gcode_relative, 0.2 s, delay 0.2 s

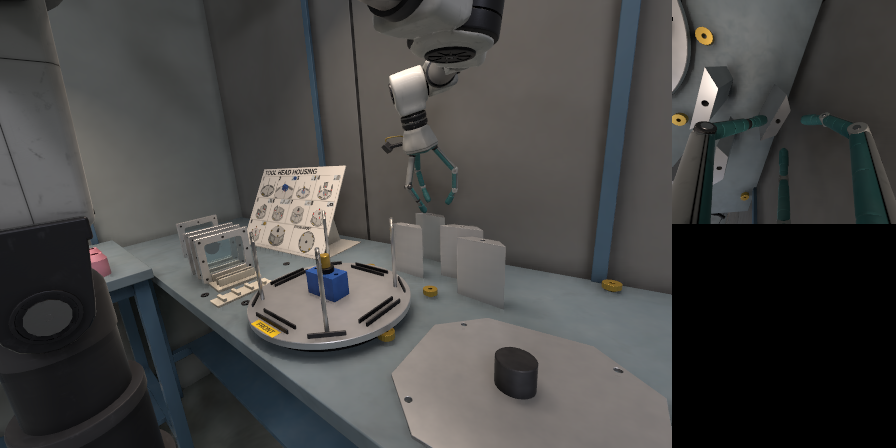R 757 -35 157, 27 -6 -96, 94 -20 27, 59, tips 0 -36 199, 31 18 199, -31 18 199. Base. Camera 19 -424 328, 67 70 -25, 70 -71 -10

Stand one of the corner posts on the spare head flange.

G91 G1 X0.1 Y0.4 Z-14.9 A0.1 B0.0 C0.5 S59.4
